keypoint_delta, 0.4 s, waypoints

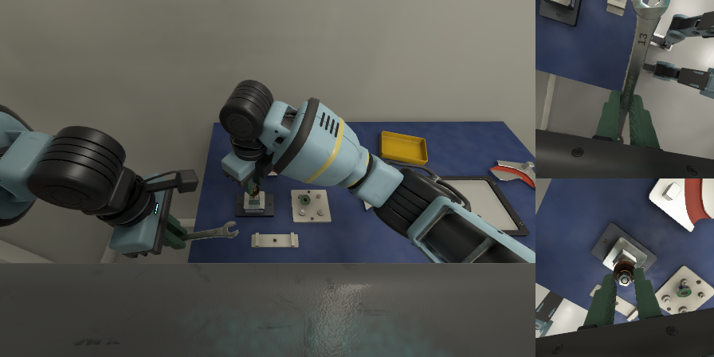R -33 448 308, -1 100 2, 64 -1 77, 22. L -160 408 164, 21 98 1, 7 0 -100, 12. Base. Head 0 54. Camera 552, 0 81 59, 100 0 0

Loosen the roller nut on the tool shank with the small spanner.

R500500500504500505495500495 L500500500499500512501500488 E500500
